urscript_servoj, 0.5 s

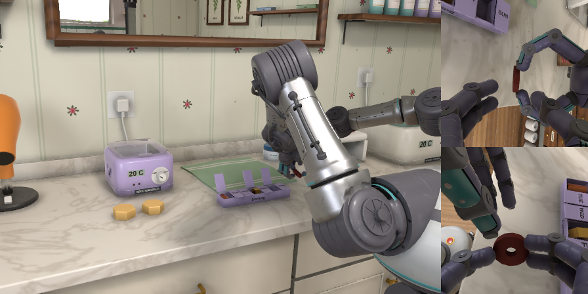R joints 117 22 49 73 -5 -54 -3, 410 -21 898, -5 74 -67, 97 19 13, 20, tips 0 -19 84, 8 12 85, -8 13 86. L joints 146 8 28 107 40 -11 76, 392 -2 919, 42 -59 -69, 1 -76 65, 24, tips 0 18 96, 8 -17 96, -8 -17 97. Torso joints 197. Camera -358 587 1224, 86 -44 -27, -45 -89 3
servoj([2.0391, 0.3885, 0.8620, 1.2706, -0.0951, -0.9504, -0.0448]) # right
rq_move(195) # right
set_thumb([0.000, -0.019, 0.084]) # right
set_index([0.008, 0.012, 0.085]) # right
set_middle([-0.008, 0.013, 0.086]) # right
servoj([2.5514, 0.1457, 0.4901, 1.8598, 0.7031, -0.1948, 1.3197]) # left
rq_move(183) # left
set_thumb([0.000, 0.018, 0.096]) # left
set_index([0.008, -0.017, 0.096]) # left
set_middle([-0.008, -0.017, 0.097]) # left
set_torso([0.197])

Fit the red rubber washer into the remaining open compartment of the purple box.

servoj([2.0393, 0.3880, 0.8615, 1.2701, -0.0950, -0.9506, -0.0438]) # right
rq_move(240) # right
set_thumb([0.000, -0.014, 0.082]) # right
set_index([0.008, 0.009, 0.084]) # right
set_middle([-0.008, 0.008, 0.084]) # right
servoj([2.4884, 0.0923, 0.5011, 1.7950, 0.7237, -0.1841, 1.3418]) # left
rq_move(181) # left
set_index([0.008, -0.018, 0.096]) # left
